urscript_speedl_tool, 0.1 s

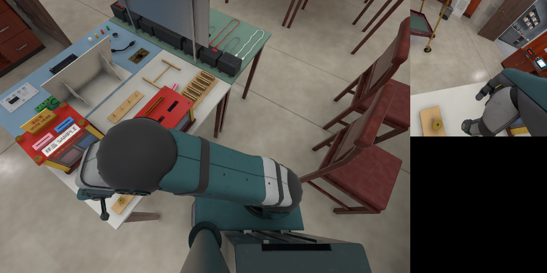R -403 722 71, 0 100 2, -100 0 1, 27, tips 15 17 124, 15 76 125, 6 43 74. Base. Head 0 66. Camera 1717, 0 91 41, 100 0 0

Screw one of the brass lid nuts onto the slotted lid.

speedl(in_tool([0.011, 0.002, 0.239, 0.00, 0.00, 0.00]), a=5)
rq_move(182)
set_thumb([0.000, 0.000, 0.000])
set_index([0.000, 0.000, 0.000])
set_middle([0.000, 0.000, 0.000])
set_base([0.000, 0.000, 0.00])
set_head([0.00, 0.00])
